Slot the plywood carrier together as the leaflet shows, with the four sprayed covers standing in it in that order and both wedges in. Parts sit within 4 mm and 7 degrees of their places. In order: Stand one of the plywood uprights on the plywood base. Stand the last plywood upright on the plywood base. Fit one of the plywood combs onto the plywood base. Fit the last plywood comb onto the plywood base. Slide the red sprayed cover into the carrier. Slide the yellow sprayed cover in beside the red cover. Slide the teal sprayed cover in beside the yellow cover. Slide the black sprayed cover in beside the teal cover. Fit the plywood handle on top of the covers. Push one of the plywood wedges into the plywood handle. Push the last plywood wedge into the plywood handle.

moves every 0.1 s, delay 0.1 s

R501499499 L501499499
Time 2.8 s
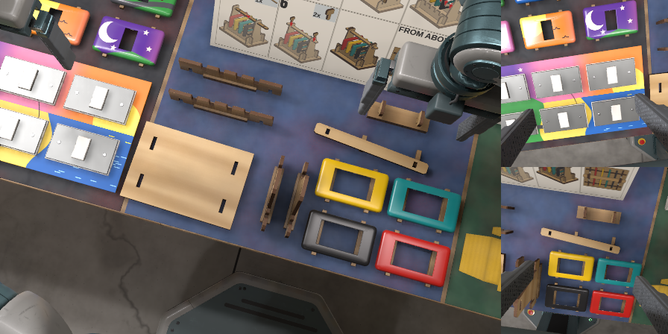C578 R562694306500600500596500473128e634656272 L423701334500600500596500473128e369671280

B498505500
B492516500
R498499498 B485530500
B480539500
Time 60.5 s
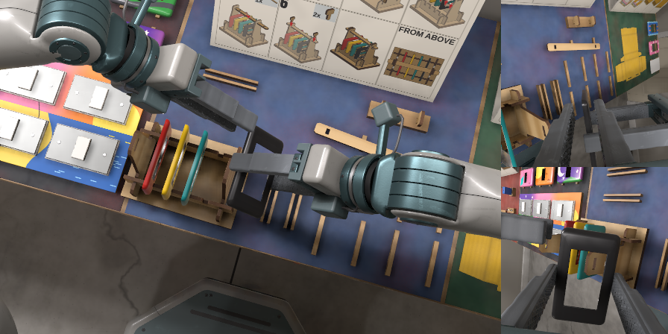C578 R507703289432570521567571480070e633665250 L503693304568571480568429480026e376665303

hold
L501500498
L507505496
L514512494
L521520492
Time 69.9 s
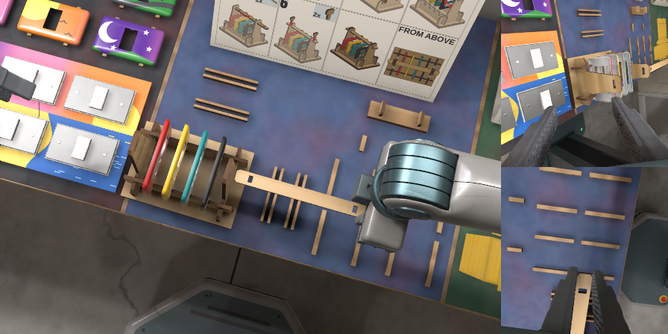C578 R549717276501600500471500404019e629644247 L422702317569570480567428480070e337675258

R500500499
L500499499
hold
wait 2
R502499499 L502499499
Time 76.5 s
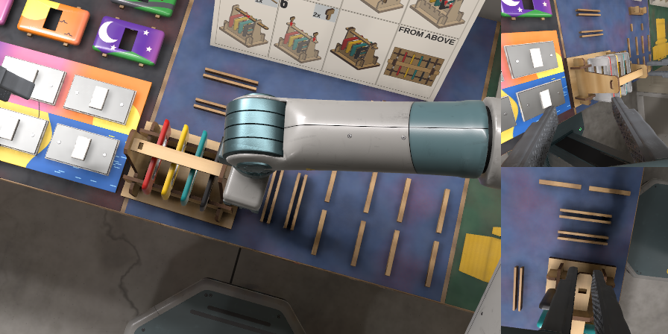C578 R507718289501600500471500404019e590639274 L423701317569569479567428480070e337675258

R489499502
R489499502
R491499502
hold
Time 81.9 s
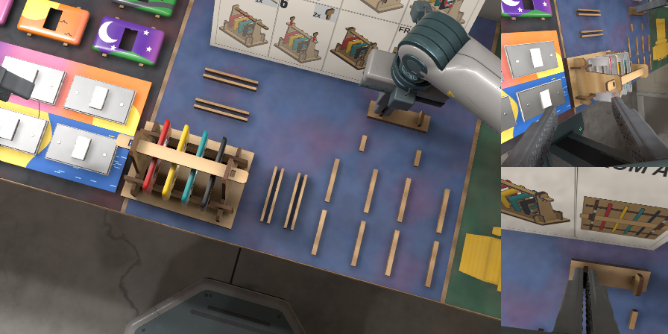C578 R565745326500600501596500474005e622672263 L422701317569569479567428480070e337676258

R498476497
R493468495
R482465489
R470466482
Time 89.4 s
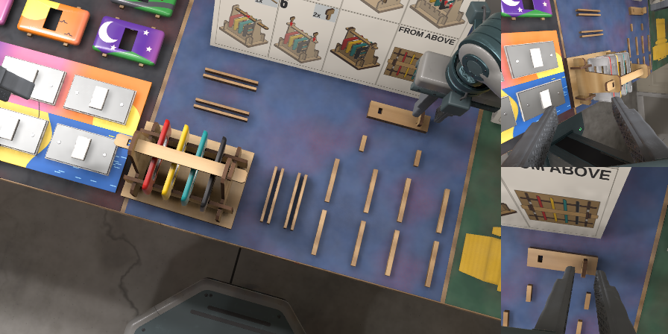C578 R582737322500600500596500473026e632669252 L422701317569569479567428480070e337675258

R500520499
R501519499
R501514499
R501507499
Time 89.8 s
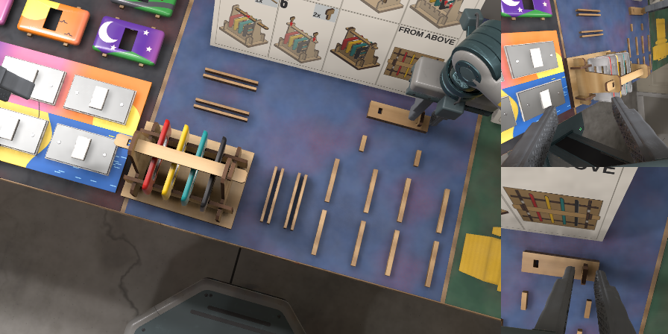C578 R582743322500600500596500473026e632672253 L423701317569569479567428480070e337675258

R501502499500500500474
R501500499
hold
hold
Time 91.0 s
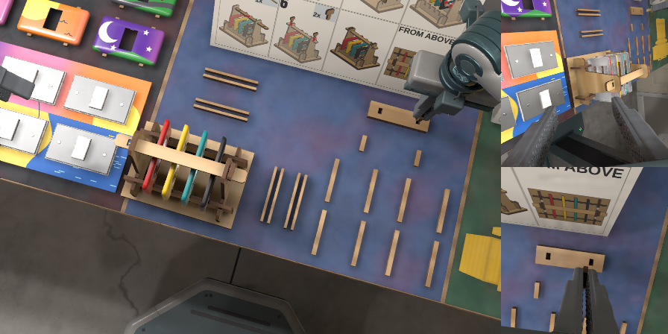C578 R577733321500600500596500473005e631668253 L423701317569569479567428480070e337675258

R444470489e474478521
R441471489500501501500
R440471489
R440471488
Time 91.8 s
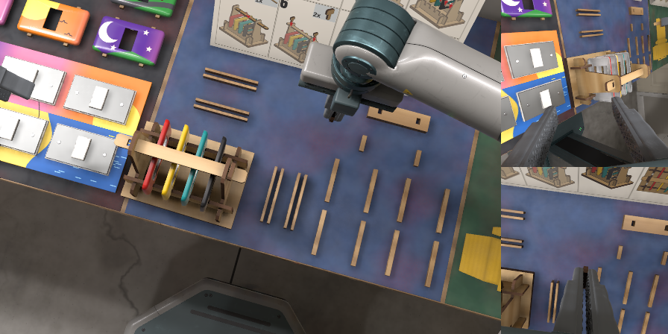C578 R535713314500600500596500472005e609653268 L422701317569569479567428480070e337675258

R439472489
R438476489
R437482489
R436490490
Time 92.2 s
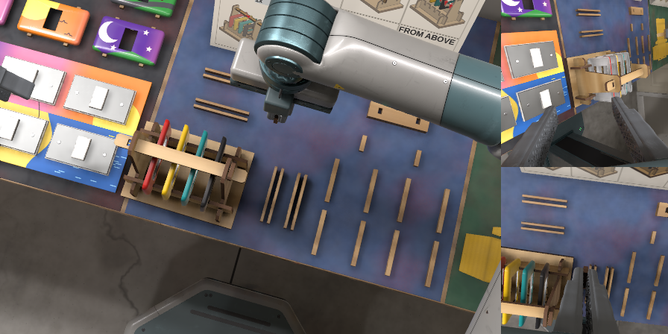C578 R513704311500600500596500471005e593645275 L422701317569569479567428480070e337675258

R435495490
R434498490e441493512
R433498490
R432498489
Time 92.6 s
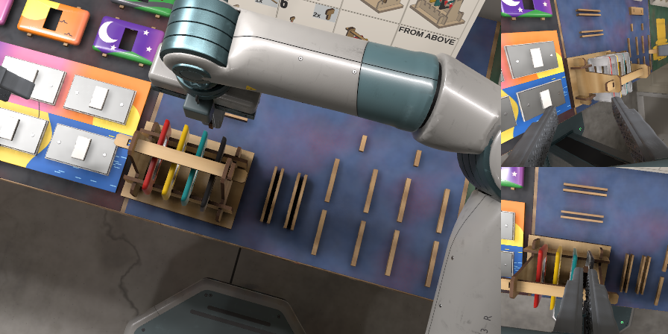C578 R489702308500600500596500471005e573641281 L422701317569569479567428480070e337675258

R433499489
R439501489
R448504490
R464510493
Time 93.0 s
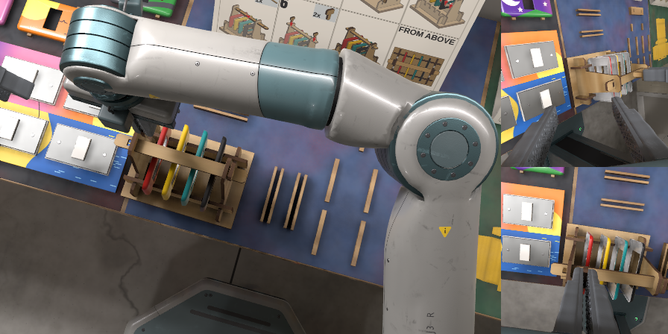C578 R466702305500600500596500471005e551640283 L422701317569569479567428480070e337675258

R480516495
R494517497
R502514497
R505508498
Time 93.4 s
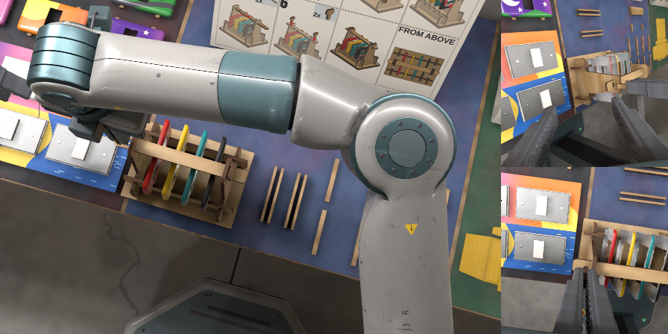C578 R459708303499600500596501471005e542643283 L423701317569569479567428480070e337675259

R505505497
hold
hold
R501499499
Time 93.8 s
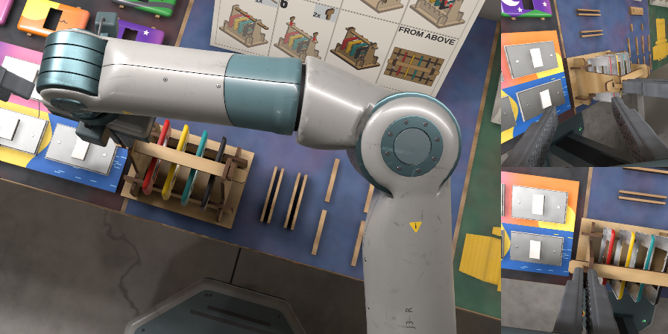C578 R460710303499600500596501471005e544644284 L422701317569569479567428480070e337675258

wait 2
R501499499
R501500500
R500501500
R500502499
R500503498
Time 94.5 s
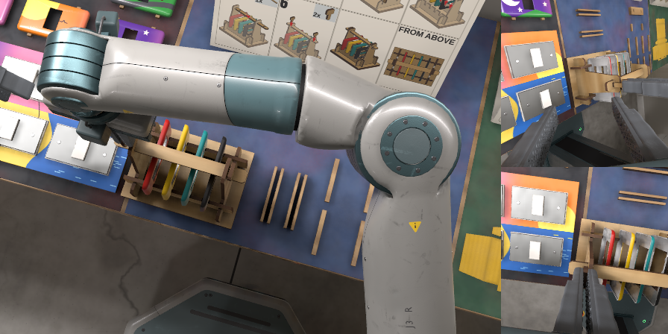C578 R460710303499600500596501471005e544644284 L422701317569569479567428480070e337675258

R501503498
R501503499
R501502499
R501502499
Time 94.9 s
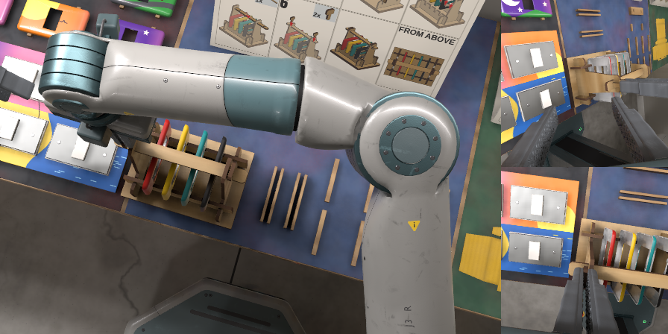C578 R460711303499600500596501471005e544645284 L422701317569569479567428480070e337675259

R501502498
R501503498
R500503499
R500503499
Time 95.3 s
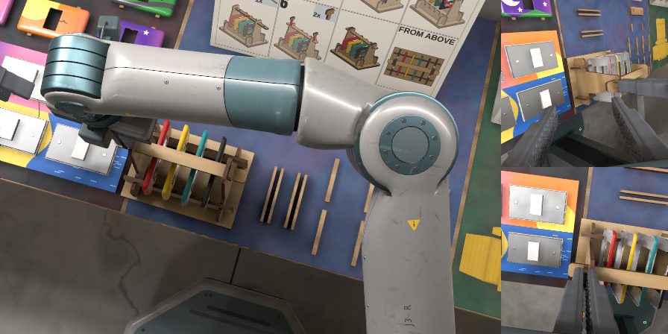C578 R460713303499600501596501471005e544646284 L422701317569569479567428480070e337675259

hold
R501500498500500500515
hold
hold
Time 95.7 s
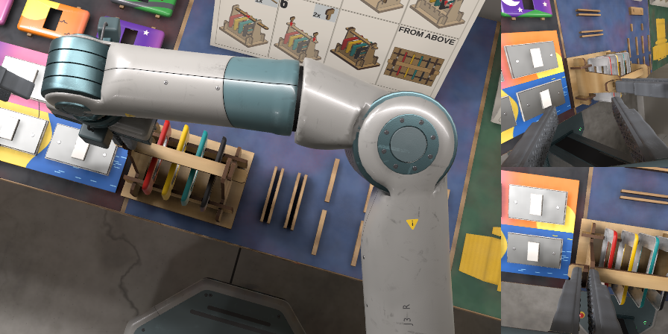C578 R460713303499600500596501471020e544646285 L422701317569569479567428480070e337675258

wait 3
R501492499
R502484498
R509473492e507483495
R519467485500500500540e517478493
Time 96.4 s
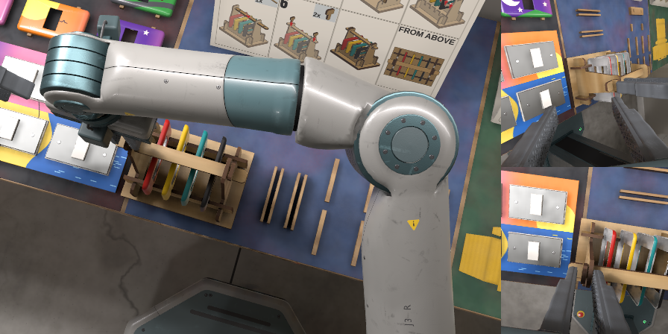C578 R460711303499600500596501471020e544645284 L422701317569569479567428480070e337675258

R530465477500500500540
R536468473500500499540
R535474474500500499532
R529480478
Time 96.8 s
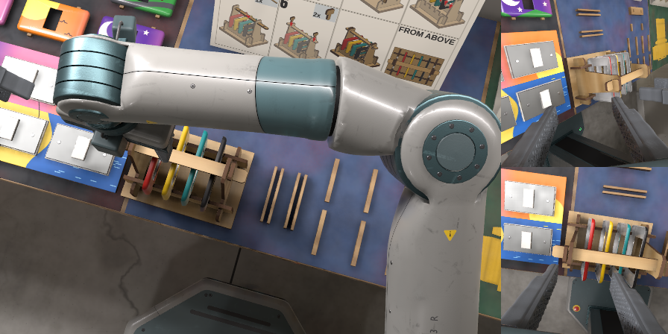C578 R468700297499600501596501471067e553637281 L423701317569569479567428480070e337675258

R520486484
R513490489
R507494494
hold
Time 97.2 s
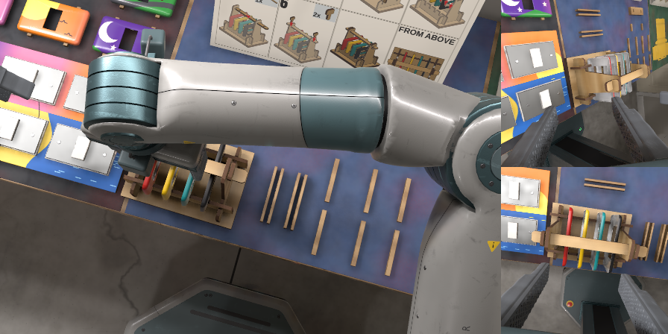C578 R476694291500600501596501471090e561633279 L423701317569569479567428480070e337675258

hold
hold
hold
hold
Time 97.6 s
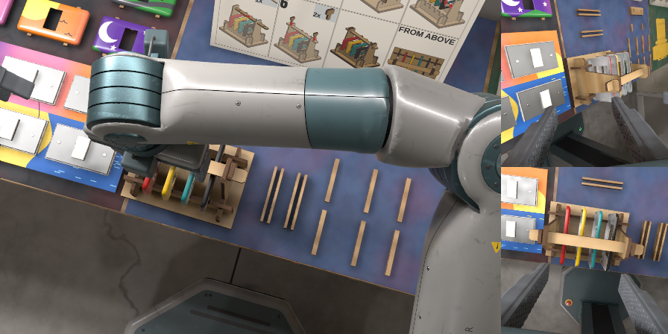C578 R477694290500600501596500471090e561633279 L422701317569569479567428480070e337675258

hold
hold
hold
hold
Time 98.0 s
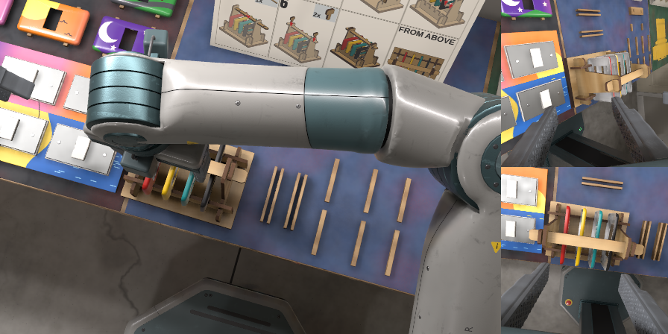C578 R477694290500600500596500471090e561633279 L422701317569569479567428480070e337675258

done
